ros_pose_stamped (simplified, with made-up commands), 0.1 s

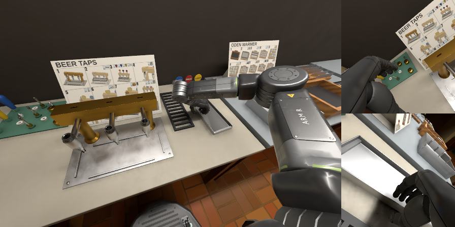R 540 -326 23, 1 -17 -99, 9 -98 17, 25, tips 15 27 124, 21 67 125, 4 68 126, -12 68 122, -28 70 109. L 391 320 379, 0 0 -100, -100 0 0, 96, tips 15 12 123, 21 -106 124, 4 -106 125, -13 -107 122, -28 -104 102. Base. Head -17 38. Camera 160 -25 480, 64 -24 -73, -29 -95 5
right_pose: {position: {x: 0.5399, y: -0.3256, z: 0.0231}, orientation: {x: 0.995, y: 0.045, z: 0.003, w: 0.086}}
right_gripper: {position: 0.0253}
right_thumb: {thumb_x: 0.0149, thumb_y: 0.0270, thumb_z: 0.1241}
right_index: {index_x: 0.0210, index_y: 0.0671, index_z: 0.1252}
right_middle: {middle_x: 0.0041, middle_y: 0.0676, middle_z: 0.1256}
right_ring: {ring_x: -0.0124, ring_y: 0.0681, ring_z: 0.1217}
right_little: {little_x: -0.0277, little_y: 0.0701, little_z: 0.1094}
left_pose: {position: {x: 0.3907, y: 0.3202, z: 0.3786}, orientation: {x: 0.707, y: -0.707, z: 0.000, w: 0.002}}
left_gripper: {position: 0.0960}
left_thumb: {thumb_x: 0.0150, thumb_y: 0.0120, thumb_z: 0.1231}
left_index: {index_x: 0.0211, index_y: -0.1057, index_z: 0.1242}
left_middle: {middle_x: 0.0040, middle_y: -0.1062, middle_z: 0.1253}
left_ring: {ring_x: -0.0126, ring_y: -0.1069, ring_z: 0.1215}
left_little: {little_x: -0.0281, little_y: -0.1044, little_z: 0.1022}
base: {forward: 0.0000, left: 0.0000, turn_left: 0.000}
head: {pan: -0.302, tilt: 0.659}

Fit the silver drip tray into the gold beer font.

right_pose: {position: {x: 0.5395, y: -0.3256, z: 0.0232}, orientation: {x: 0.995, y: 0.045, z: 0.003, w: 0.086}}
right_gripper: {position: 0.0196}
right_thumb: {thumb_x: 0.0149, thumb_y: 0.0310, thumb_z: 0.1241}
right_index: {index_x: 0.0210, index_y: 0.0631, index_z: 0.1252}
right_middle: {middle_x: 0.0041, middle_y: 0.0616, middle_z: 0.1256}
right_ring: {ring_x: -0.0124, ring_y: 0.0631, ring_z: 0.1217}
right_little: {little_x: -0.0278, little_y: 0.0651, little_z: 0.1094}
left_pose: {position: {x: 0.3908, y: 0.3203, z: 0.3786}, orientation: {x: 0.707, y: -0.707, z: 0.000, w: 0.002}}
base: {forward: 0.0002, left: 0.0002, turn_left: 0.000}
